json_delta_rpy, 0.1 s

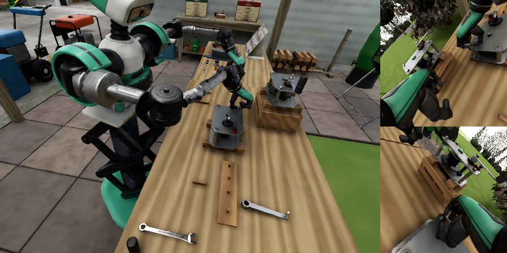R 522 164 961, 0 0 -100, 82 57 0, 9, tips 19 30 106, 18 64 107, 6 44 76, -10 41 68, -21 40 61. L 445 375 1023, 0 0 -100, -94 34 0, 21, tips 17 -22 107, 17 -72 108, 6 -44 74, -10 -40 66, -22 -39 59. Base. Camera 547 -632 1447, -24 74 -62, 94 35 5

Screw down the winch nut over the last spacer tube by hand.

{"right": {"grip": 0.12, "thumb": {"thumb_x": -5.0, "thumb_y": 0.7, "thumb_z": 0.0}, "index": {"index_x": 4.2, "index_y": -1.0, "index_z": 0.0}}}
